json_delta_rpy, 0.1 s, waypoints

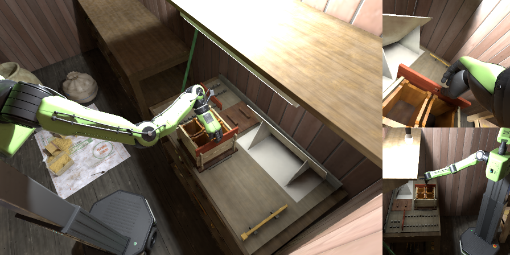R 355 -639 220, -9 -13 -99, -70 -70 15, 11, tips 15 33 124, 24 59 125, 6 60 125, -10 38 59. Base. Camera -203 -745 1054, 56 22 -80, 27 -96 -8

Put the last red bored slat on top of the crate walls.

{"arm": {"position": {"x": 5.1, "y": 3.5, "z": 13.8}, "rotation": {"roll": -2.0, "pitch": 0.3, "yaw": 6.0}, "grip": 0.13, "thumb": {"thumb_x": 0.2, "thumb_y": 0.6, "thumb_z": 0.0}, "index": {"index_x": -0.1, "index_y": 1.4, "index_z": 0.1}, "middle": {"middle_x": 0.0, "middle_y": 0.1, "middle_z": 0.0}, "ring": {"ring_x": 0.0, "ring_y": 1.0, "ring_z": 3.9}}, "base": {"forward": -0.5, "left": 0.0, "turn_left": 0.0}}
